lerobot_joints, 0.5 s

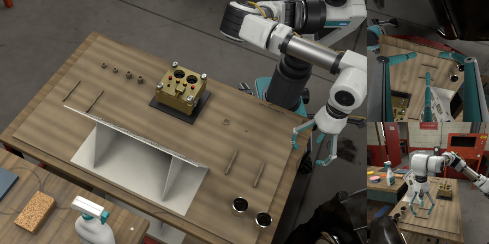R joints 147 38 -109 93 122 -96 96, 648 -206 204, 0 0 -100, 71 -71 0, 72, tips 0 -42 200, 37 21 200, -36 21 199. Torso joints 156. Base. Camera 1239 -702 1250, -55 10 -83, 7 100 7
{"j1.pos": 146.9, "j2.pos": 38.3, "j3.pos": -109.2, "j4.pos": 93.0, "j5.pos": 121.6, "j6.pos": -96.4, "j7.pos": 96.1, "grip.pos": 41, "thumb_x.pos": 0.0, "thumb_y.pos": -42.1, "thumb_z.pos": 199.5, "index_x.pos": 36.7, "index_y.pos": 21.3, "index_z.pos": 199.7, "middle_x.pos": -36.3, "middle_y.pos": 21.3, "middle_z.pos": 199.4, "t1.pos": 155.5, "forward.pos": 0.0, "left.pos": 0.0, "turn_left.pos": 0.0}

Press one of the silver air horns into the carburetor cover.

{"j1.pos": 140.2, "j2.pos": 42.6, "j3.pos": -112.7, "j4.pos": 82.1, "j5.pos": 113.8, "j6.pos": -95.4, "j7.pos": 80.7, "grip.pos": 41, "thumb_x.pos": 0.0, "thumb_y.pos": -41.7, "thumb_z.pos": 199.5, "index_x.pos": 36.8, "index_y.pos": 21.5, "index_z.pos": 199.7, "middle_x.pos": -35.7, "middle_y.pos": 21.2, "middle_z.pos": 199.4, "t1.pos": 155.5, "forward.pos": 0.0, "left.pos": 0.0, "turn_left.pos": 0.0}
